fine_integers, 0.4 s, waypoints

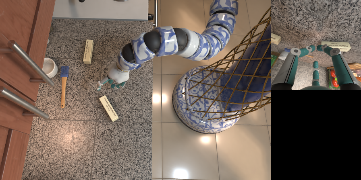R 717 239 79, 39 13 -91, -5 99 11, 38, tips 0 -11 146, 10 6 147, -50 29 147. Camera 602 582 967, 1 -34 -94, -100 -3 0
71721,23908,7862,-422,27298,1699,3818,0,-1131,14621,1037,562,14694,-5041,2904,14654

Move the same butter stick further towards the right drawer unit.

69825,31396,9239,-1775,29104,6542,3817,0,-1138,14621,1049,557,14692,-5051,2904,14646
